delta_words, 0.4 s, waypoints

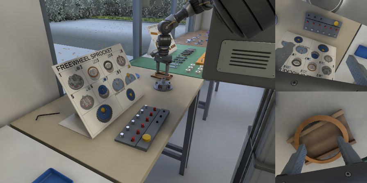R 163 445 1159, 0 100 0, -70 0 72, 64. L 47 14 631, 0 100 0, -39 0 -92, 110. Base. Camera 1358, 0 45 89, 100 0 0

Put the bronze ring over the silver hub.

R down 10 tipaway 0 open 17 L right 0
